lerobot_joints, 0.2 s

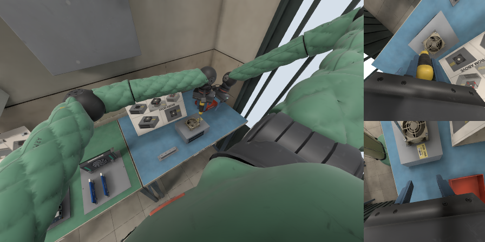R joints -4 108 -37 112 129 -42 -95, 485 -628 163, 4 42 -91, 100 -9 1, 60. L joints 81 -20 -93 87 80 -89 -135, 464 -477 256, 1 -1 -100, 88 48 1, 29. Torso joints 875. Base. Head -38 50. Camera 122 -60 769, 50 -39 -77, -62 -79 0
{"right_j1.pos": -3.8, "right_j2.pos": 107.7, "right_j3.pos": -37.1, "right_j4.pos": 112.1, "right_j5.pos": 128.9, "right_j6.pos": -41.9, "right_j7.pos": -95.4, "right_grip.pos": 54, "left_j1.pos": 80.6, "left_j2.pos": -19.8, "left_j3.pos": -93.2, "left_j4.pos": 86.5, "left_j5.pos": 79.8, "left_j6.pos": -88.7, "left_j7.pos": -134.8, "left_grip.pos": 26, "t1.pos": 875.4, "forward.pos": 0.0, "left.pos": 0.0, "turn_left.pos": 0.0, "pan.pos": -38.1, "tilt.pos": 49.9}

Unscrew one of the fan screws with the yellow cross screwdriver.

{"right_j1.pos": -3.8, "right_j2.pos": 107.7, "right_j3.pos": -37.1, "right_j4.pos": 112.1, "right_j5.pos": 128.9, "right_j6.pos": -41.9, "right_j7.pos": -95.4, "right_grip.pos": 54, "left_j1.pos": 80.4, "left_j2.pos": -19.8, "left_j3.pos": -93.4, "left_j4.pos": 86.5, "left_j5.pos": 79.7, "left_j6.pos": -88.5, "left_j7.pos": -134.8, "left_grip.pos": 0, "t1.pos": 875.4, "forward.pos": 0.1, "left.pos": 0.1, "turn_left.pos": 0.0, "pan.pos": -38.0, "tilt.pos": 49.9}
